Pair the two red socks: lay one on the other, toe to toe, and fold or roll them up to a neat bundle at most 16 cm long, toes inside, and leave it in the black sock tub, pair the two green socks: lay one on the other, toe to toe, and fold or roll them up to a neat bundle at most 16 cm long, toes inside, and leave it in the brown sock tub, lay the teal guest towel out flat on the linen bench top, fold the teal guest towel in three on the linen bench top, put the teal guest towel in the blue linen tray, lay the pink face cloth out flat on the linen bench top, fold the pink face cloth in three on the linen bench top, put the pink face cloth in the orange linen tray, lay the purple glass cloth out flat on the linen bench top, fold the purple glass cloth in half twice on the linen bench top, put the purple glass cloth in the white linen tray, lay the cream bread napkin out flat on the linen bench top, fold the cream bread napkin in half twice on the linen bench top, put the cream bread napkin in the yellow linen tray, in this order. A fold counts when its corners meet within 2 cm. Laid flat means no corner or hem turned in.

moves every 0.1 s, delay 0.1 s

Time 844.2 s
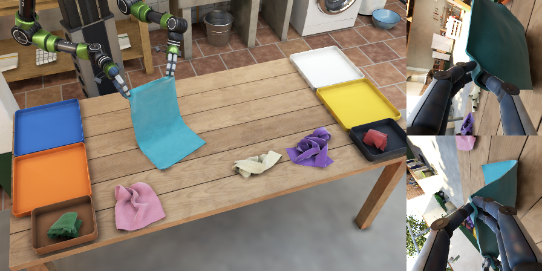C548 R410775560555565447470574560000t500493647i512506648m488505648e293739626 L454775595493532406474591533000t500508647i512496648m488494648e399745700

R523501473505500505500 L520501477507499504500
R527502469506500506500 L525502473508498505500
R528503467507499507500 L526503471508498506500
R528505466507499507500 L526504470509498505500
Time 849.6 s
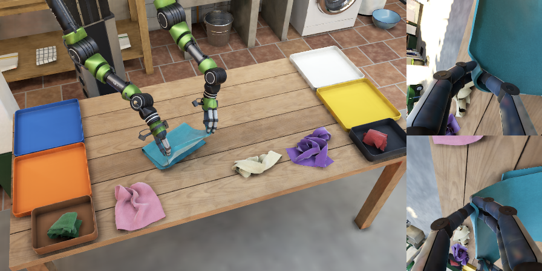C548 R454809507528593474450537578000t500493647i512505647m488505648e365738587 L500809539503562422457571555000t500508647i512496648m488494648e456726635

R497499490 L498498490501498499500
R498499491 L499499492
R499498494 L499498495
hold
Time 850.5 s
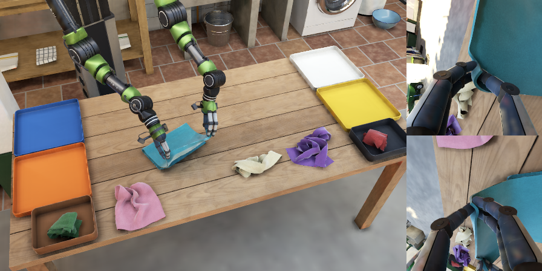C548 R454809503527593474450537578000t500493647i512505647m488505648e366736585 L500809535505563423456571555000t500508647i512496648m488494648e458721630

hold
R499504501e503503497 L499503502e502502497
R499512501e503511497 L499511502e502510497
R499520501e503519498 L499519502e502518497
R499523501e502523498 L499523501e502522497
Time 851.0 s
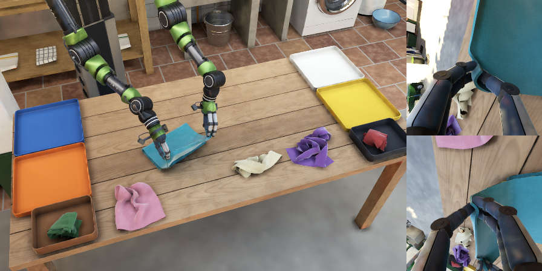C548 R454811503527593474450537578000t500493647i512505647m488505648e367737585 L500811535505563423457571555000t500508647i512496648m488494648e458722630

R499520500e502520498 L499519501e502519498
L499511501
R498505501
L498500503
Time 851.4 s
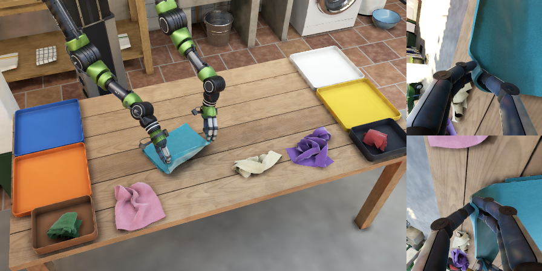C548 R454818503527593474450537578000t500493647i512505647m488505648e367744585 L500818535505563423457571555000t500508647i512496648m488494648e458729630

L498499503
hold
hold
hold
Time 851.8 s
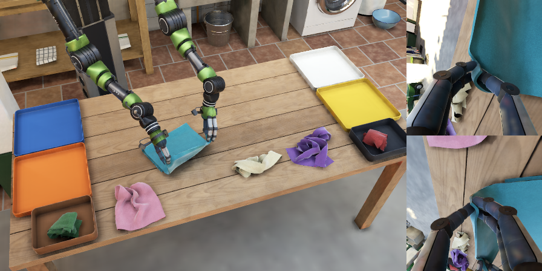C548 R454818503527593474450537578000t500493647i512505647m488505648e366745585 L499818535505563423457571555000t500508647i512496648m488494648e458730630

R497499504 L496499506
R494499509499500499500 L493499512
R490499515498500498500 L488499521499501501500
R488499520497500497500 L485499527498502501500
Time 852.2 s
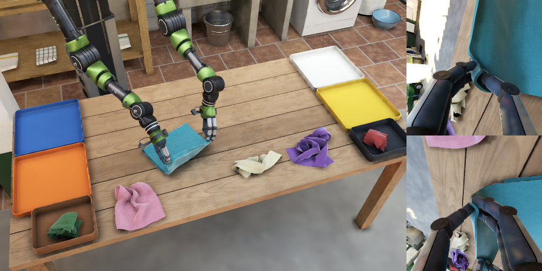C548 R453819504528592474450537578000t500493647i512505647m488505648e366746586 L498818536505563423457571555000t500508647i512496648m488494648e456732632

R486499523497500497500 L483500530498502501500
R485500524497500497500 L482500531498502501500
R485501524497500497500 L482501530498502501500
R484503524497500496500 L482502530498502501500
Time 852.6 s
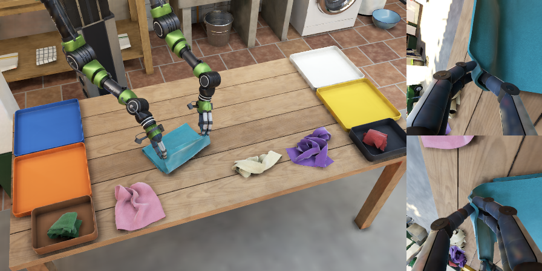C548 R449818511531590471452542577000t500493647i512505647m488505648e359750592 L493818546503562421457572555000t500508647i512496648m488494648e449742643

R484503525496500496500 L481504530497503502500
R484505526496500495500 L481505529497503502500
R483508525495500495500 L481508529497503502500
R483511525495501495500 L482511527497503502500
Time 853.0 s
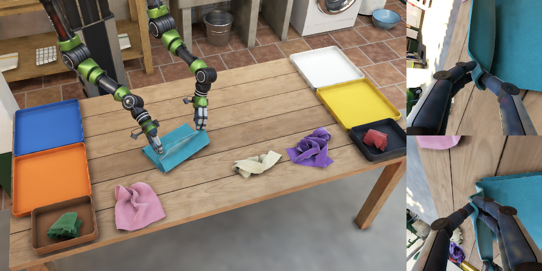C548 R444820519535588467454547575000t500493647i512505647m488505648e351754600 L487820555499560420457572554000t500508647i512496648m488494648e443748653

R483515524494500494500 L483515526497504502500
R484517524494500494500 L483517525497504502500
R483519523494500494500 L484518524497504502500
R483519523494500494500 L484518524497503502500
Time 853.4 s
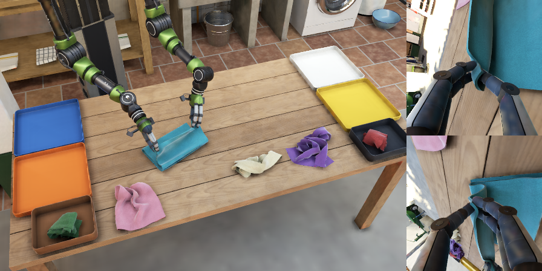C548 R439825526540583461457554572000t500493647i512505647m488505648e343756606 L482825563494557418458573553000t500508647i512496648m488494648e438752660

R483519523494500494500 L484519524498503501500
R484520522494500494500 L483520523498503501500
R485519520495500494500 L484519521498503501500
R486518518495499494500 L486518518498502501500
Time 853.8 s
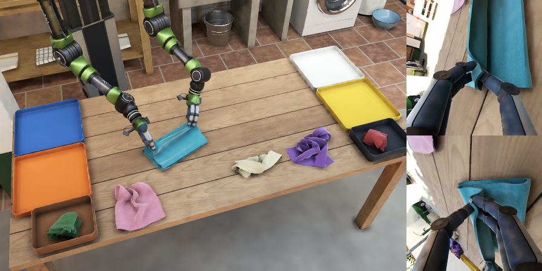C548 R433831533545578456461561569000t500493647i512505647m488505648e338757610 L476831570491554417458574553000t500508647i512496648m488494648e435754665

R488515515496499495500 L489516515
R490512511497499496500 L492512511499501500500
R494507507 L494507508499501500500
R497503504499500499500
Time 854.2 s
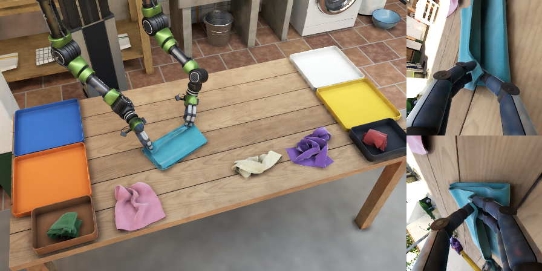C548 R430836537549574453464566566000t500493647i512505647m488505648e336757612 L473836574489553416459575552000t500508647i512496648m488494648e433754667

hold
L499500501
R499499500
hold
hold
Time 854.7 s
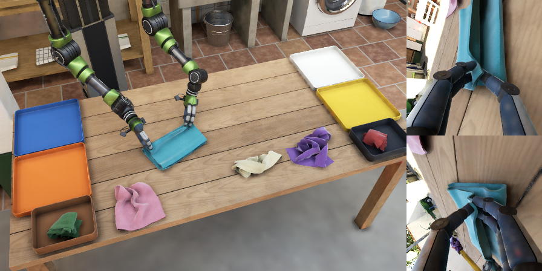C548 R429837538549573453464566566000t500493647i512505647m488505648e335757612 L472836575488552416459575552000t500508647i512496648m488494648e432755668

hold
R497497500 L498497500
R495495500 L496496500
R492493500 L493494500
R489493501 L491493500
R487494503 L490493501
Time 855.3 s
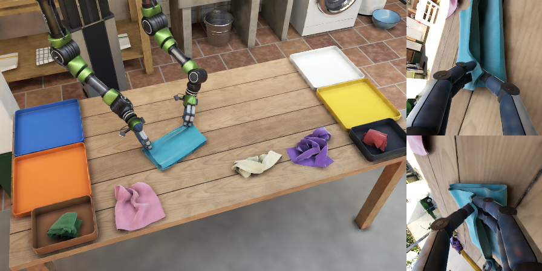C548 R429836538549573453464566566000t500493647i512505647m488505648e334757613 L471836574488553416459575552000t500508647i512496648m488494648e432755668

R488497504 L490496503
R491502506 L492502504
R493507506 L495507505
R496508505 L497508504
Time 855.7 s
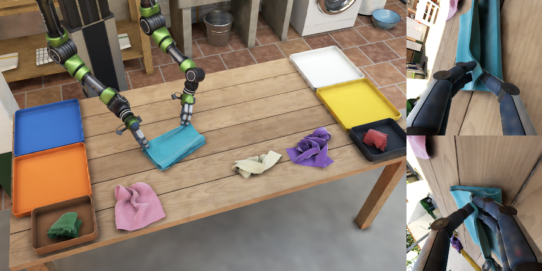C548 R425835539549573453464566566000t500493647i512505647m488505648e331757615 L468835575488553416459575552000t500508647i512496648m488494648e429755670

R498507504 L498507504
R499504502 L499504503
hold
R499501501
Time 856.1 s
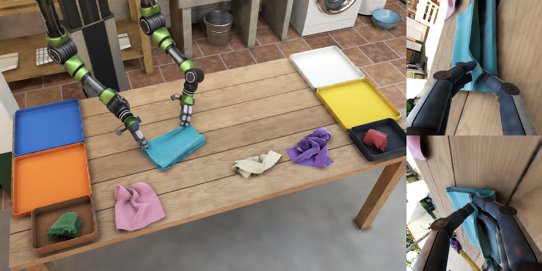C548 R424837540549573453464566566000t500493647i512505647m488505648e331757615 L468837576488552416459575552000t500508647i512496648m488494648e429755670

hold
hold
hold
R501495497 L503495496
R504490494501500501500 L507490491501499500500
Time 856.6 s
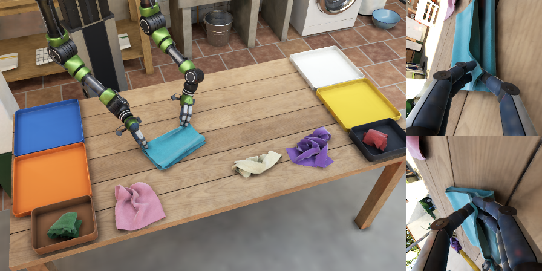C548 R424837540549573453464566566000t500493647i512505647m488505648e331757614 L468837576488553416459575552000t500508647i512496648m488494648e429755670

R508484488502500502500 L512484484501498499500
R512480484502500503500 L516480479502498499500
R515478481503500503500 L519478476502497499500
R516477479503500503500 L521476474502497498500
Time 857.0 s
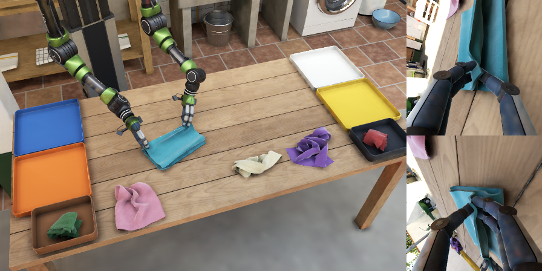C548 R426834537548575454463565567000t500493647i512505647m488505648e332757614 L471833572490554416459574552000t500508647i512496648m488494648e431755668

R518477478503500503500 L521477473502497498500
R519477478503500503500 L521477472502497498500
R520477477504500504500 L521478473503497498500
R521477475505500505500 L521478474503497498500
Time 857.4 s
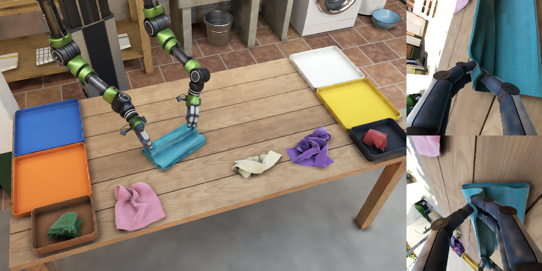C548 R432827530545578457461561569000t500493647i512505647m488505648e336757611 L478826563494556417458574553000t500508647i512496648m488494648e436753662

R522477474505500506500 L522478474503496498500
R523478473506499506500 L523479473503496498500
R524482472506499506500 L524483472503496498500
R524487471506500506500 L524488472503496498500
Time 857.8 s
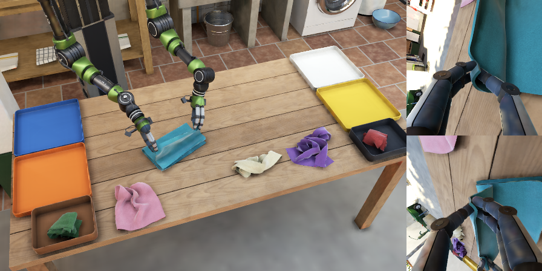C548 R439820522540583461457554572000t500493647i512505647m488505648e343756605 L485820554498558419458573554000t500508647i512496648m488494648e441749654

R523493472505500506500 L523493472503496498500
R521499474504500505500 L521498475503497498500
R517502479504500504500 L517501479503498498500
R513503484 L513502485502498499500
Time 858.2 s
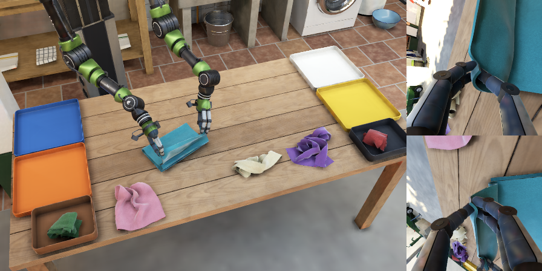C548 R447817513535587466454547575000t500493647i512505647m488505648e354752596 L493817545502561421457572554000t500508647i512496648m488494648e448743644

R507502491 L507501491
L503500497
hold
R499499500
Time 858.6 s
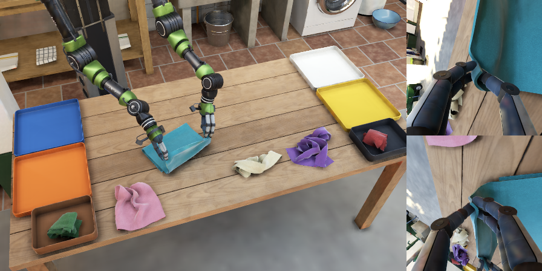C548 R451819509533589469453545576000t500493647i512505647m488505648e360750592 L497818541504562422456571555000t500508647i512496648m488494648e453738638

hold
hold
hold
hold
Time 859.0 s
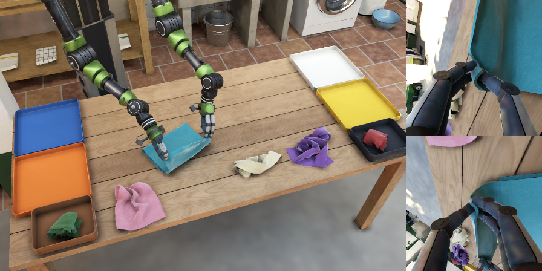C548 R451819509533589468453545576000t500493647i512505647m488505648e360749591 L497818541504562422456571555000t500508647i512496648m488494648e453738638

R495500504 L496499505
R492501509499500499500 L493500509500501500500
R487503514498500498500 L488502515499502500500
R484504518497500497500 L485504519498502501500
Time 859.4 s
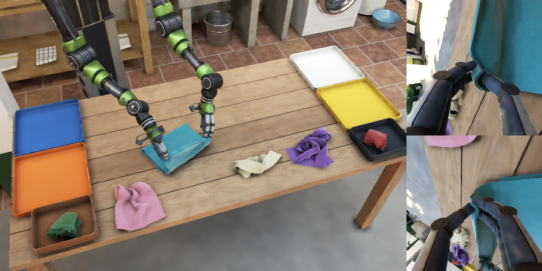C548 R450819509533589468453545576000t500493647i512505647m488505648e359750592 L496819542504562422456571555000t500508647i512496648m488494648e452739639

R482506520496500496500 L483505521498502501500
R482506521496500496500 L483506521498502501500
R482507522496500496500 L483507521498502501500
R482508522496500496500 L483508521497502501500
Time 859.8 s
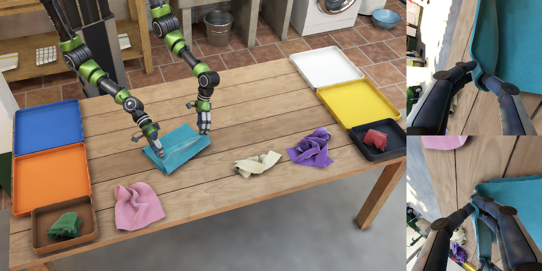C548 R445821515537586465455549574000t500493647i512505647m488505648e352753598 L491820547501561421457572555000t500508647i512496648m488494648e447744646

R482509521496500496500 L482510521497503501500
R482510520496500496500 L482511521497503502500
R482511520497500497500 L483511521498503502500
R483512520497500497500 L484512520498503502500
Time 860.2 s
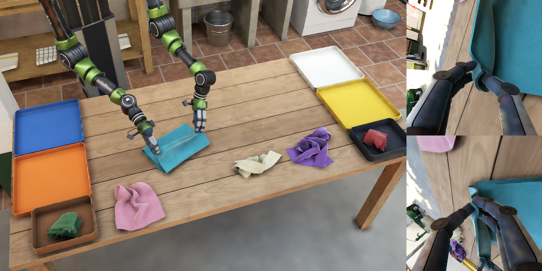C548 R440824521540583461457554572000t500493647i512505647m488505648e345755604 L486823554498559419457573554000t500508647i512496648m488494648e442748653

R483512520497500496500 L484513520498503502500
R483513520496500496500 L484513519497503501500
R483514520496500496500 L484514519497503501500
R484513519496500496500 L484514519498503501500
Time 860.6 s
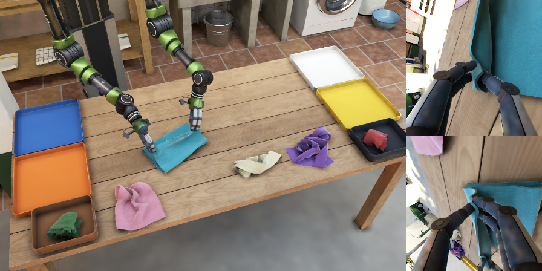C548 R434828528543580459459558571000t500493647i512505647m488505648e339756608 L481828560494557418458573553000t500508647i512496648m488494648e439751658

R484514519496500496500 L484515519498503501500
R485514519496500496500 L485515519498502501500
R485515518497499496500 L486515518498502501500
R487513516497499497500 L488514516498502501500
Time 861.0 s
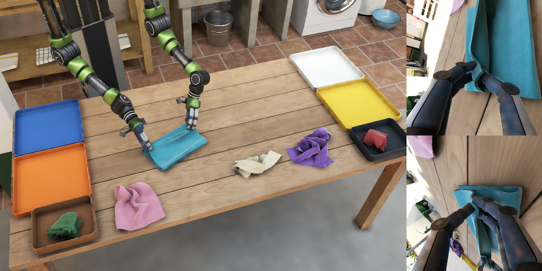C548 R429833533546577455462563568000t500493647i512505647m488505648e335757612 L475832566491554417459574553000t500508647i512496648m488494648e436753662

R488512513498500497500 L489512513
R491509510498500498500 L492508510
R494505506 L495505506
R497502504
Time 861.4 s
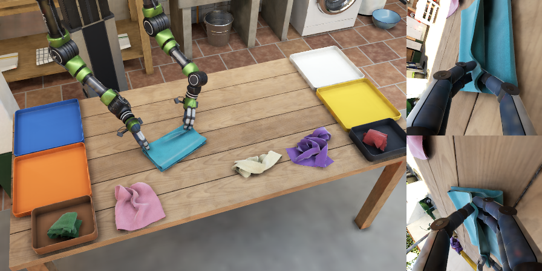C548 R426837538549574453464566566000t500493647i512505647m488505648e333757613 L472836570489553416459575552000t500508647i512496648m488494648e434754664

hold
hold
hold
R499500501 L497500504
R499501501 L496501506
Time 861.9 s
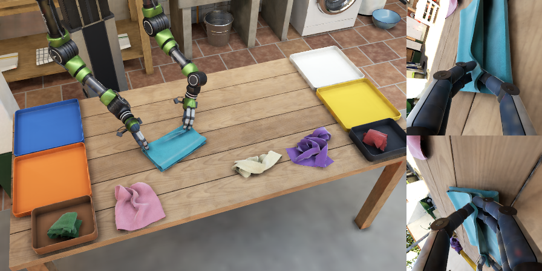C548 R425837538549573453464566566000t500493647i512505647m488505648e332757614 L471837570489553416459575552000t500508647i512496648m488494648e434754665

R499502502 L495501507
L495501507
R499501502
hold
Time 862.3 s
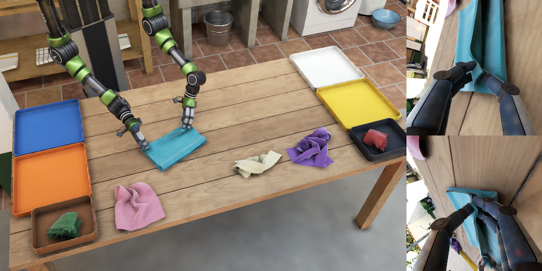C548 R425838539549573453464566566000t500493647i512505647m488505648e333757613 L470838572489553416459575552000t500508647i512496648m488494648e433754666

hold
hold
Rt500511495 L499499501499500500500m500508496
Rt500505496i500497497m500496497 Lt500495497i500503497m500503497
Rt500493498i500508499m500508499 Lt500506498i500492498m500493498
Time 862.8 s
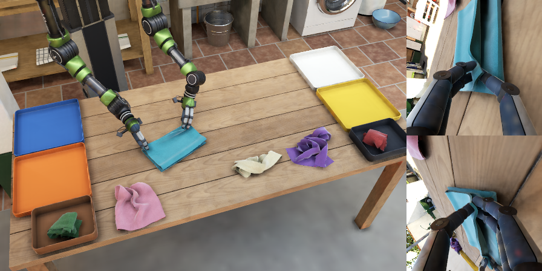C548 R425838539549573453464566566000t500493647i512505647m488505648e333757613 L470838573489553416459575552000t500508647i512496648m488494648e432754667

Rt500486499i500515499m500515499 Lt500513499i500484499m500486499
Rt500484500i500515500m500516500 Lt500515500i500484500m500485500
Rt500489500m500511500 Lt500510500i500488500m500490500
Rt500496500m500505500 Li500495500
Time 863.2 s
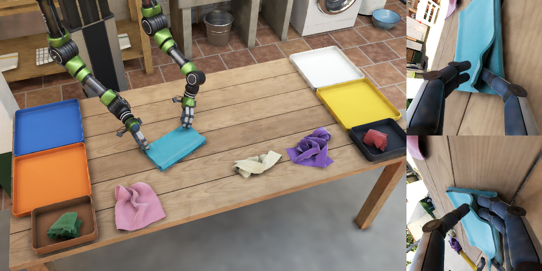C548 R425838539549573453464566566018t500482646i512516646m488517647e333757613 L470838573489552415459575552018t500518645i512483647m488483647e432755667

Lt500502500m500499500
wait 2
R499499501 Lt500500501
R497499503 L496500504
R494499506 L493499508t500499500
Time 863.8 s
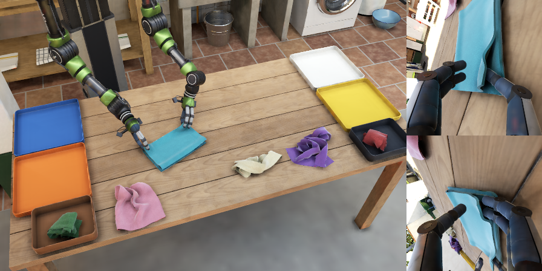C548 R425838539549573453464566566027t500478646i512522647m488521647e333757613 L470838573489552415459575552027t500523645i512479647m488479647e432755667

R490499510 L489499514
R487498513 L486498518
R485497515 L484498522
R484497515 L485497523500500500500
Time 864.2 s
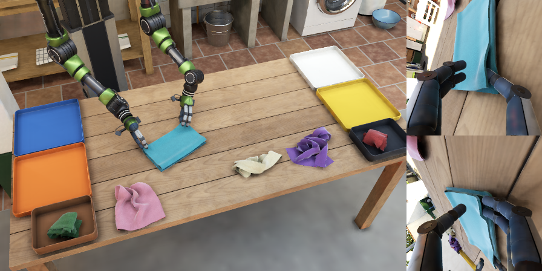C548 R423838541549573453464566566027t500478646i512522647m488521647e330757615 L467838576489552416459575552026t500522645i512479647m488479647e429756671

R484495516502500502500 L487495523501499500500
R485492515503500503500i500499500 L488493523502499500500
R485489514504500504500 L490489523503498500500
R486486513504500505500 L491487521
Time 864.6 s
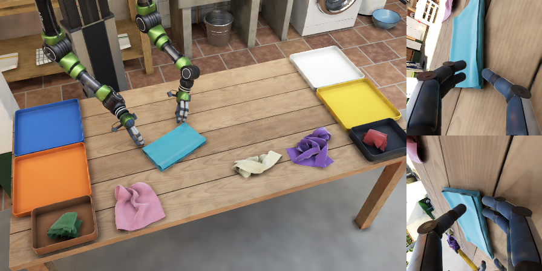C548 R418837546548575454463565567027t500478646i512522647m488521647e323756619 L463837583489553416458574552026t500522645i512479647m488479647e422757678

R487484512504500504500 L493485519502498500500
R489483511504500504500 L494485517
R491486509 L495486514502499500500
R494488506502500502500 L497488511
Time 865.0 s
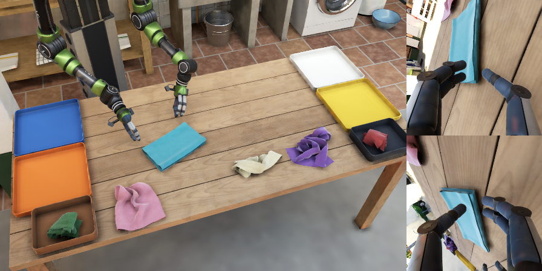C548 R413832550544579457460560570026t500478646i512521647m488521647e317755623 L460833590491555417457573553026t500522645i512479647m488479647e417757684

R496493504
hold
hold
hold
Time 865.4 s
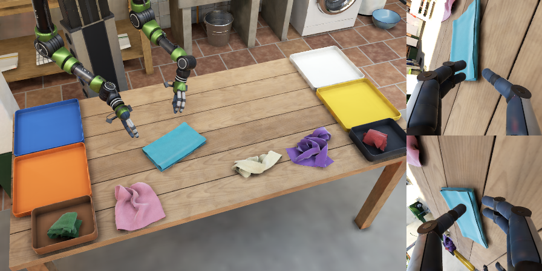C548 R412830551543581459459558571026t500478646i512521647m488521647e314755624 L460830592491557418457572554026t500522645i512479647m488479647e414757686

hold
R500497503t500496500i500504500m500504500 L500495502498503495500t500505500i500496500m500496500
R501496504500501501500t500489500i500512500m500511500 L501492502497508491500t500512500i500489500m500489500
R503495502500502502500i500511500 L504491500495515484500
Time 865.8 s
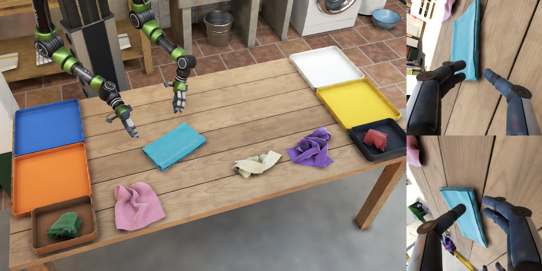C548 R412829552542581459459558571030t500476646i512523647m488523647e314755624 L460829592491556418460574554030t500524645i512477647m488477647e414757686

R506495499501502503500 L507492497495521478500t500507500
R509495496501502503500 L509494495495525474500
R511496496502502504500 L509495494496527472500
R511497495502502504500 L508496493497528472500
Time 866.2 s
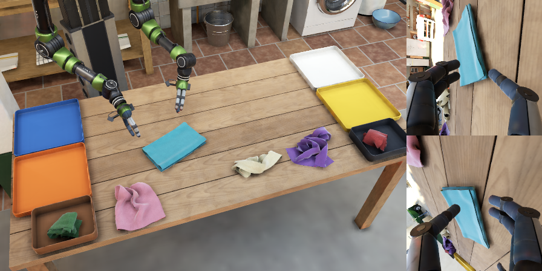C548 R414828551539582459459556572048t500467646i512532647m488532647e315755623 L462827591485554417491582556048t500533645i512468647m488468647e414757687

R510498496503502505500 L507497493498529472500
R509498496503502505500 L506498492499529473500
R510498496504501505500 L505498492500530473500
R509499496504501505500 L504499491501530473500
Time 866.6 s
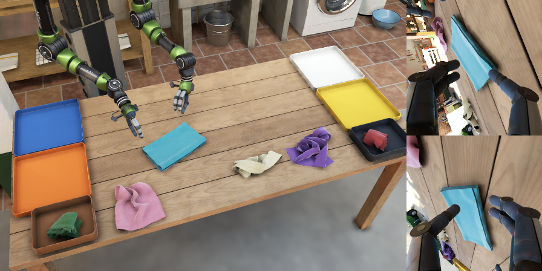C548 R417827550534585460458552575048t500467646i512532647m488532647e319756620 L464826589477559423534580550048t500533645i512468647m488468647e415757686

R509500496504500505500 L504499491502530474500
R509501496504500505500 L504500492503530474500
R509501497505500505500 L503501492503530475500
R509502497505500505500 L503502491504530475500
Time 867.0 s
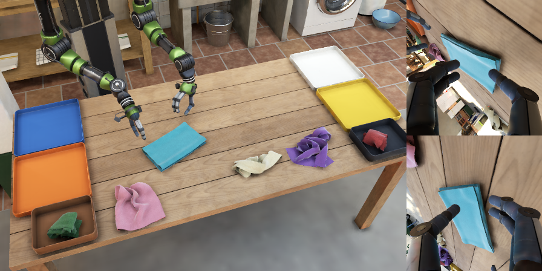C548 R420828548529589464455546577048t500467646i512532647m488532647e323756618 L466826586470568433569563534048t500533645i512468647m488468647e417757683

R508503497506500506500 L503503491505531475500
R509504496506499506500 L502504491506531475500
R508505496506499506500 L502504491507531475500
R508506496506498506500 L501505490507530476500
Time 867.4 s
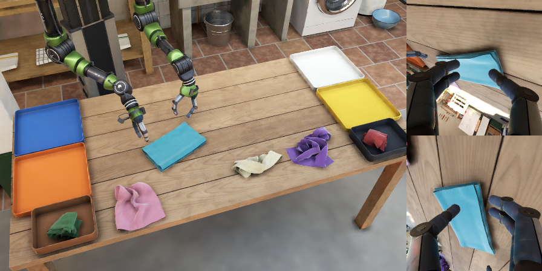C548 R423829547523593470452538579048t500467646i512532647m488532647e328757616 L467828584470580448591539509048t500533645i512468647m488468647e419757681

R508507497506498506500 L501505491508530476500
R508507496507497506500 L500506491509530476500
R508508496507497506500 L500507490509531476500
R508508496508497506500 L499508490510531477500
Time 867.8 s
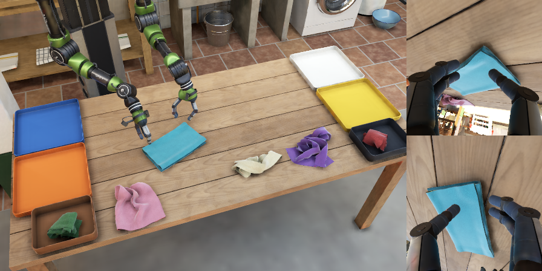C548 R426831546517596477448529580048t500467646i512532647m488532647e334757613 L467830581479592466597515479048t500533645i512468647m488468647e421757678

R508509497508497506500 L498508490511531477500
R507510497508497506500 L498509490511531477500
R507509497508496506500 L498509490511530478500
R506508497507496505500 L498508492510525481500
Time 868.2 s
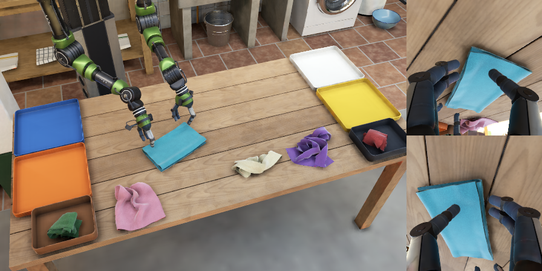C548 R428835545511598486444518581048t500467646i512532647m488532647e340756609 L467833578494598483585496447048t500533645i512468647m488468647e422756674

R505506498505497504500 L498506494508519485500
L498503497505512491500
hold
R500500501501500500500
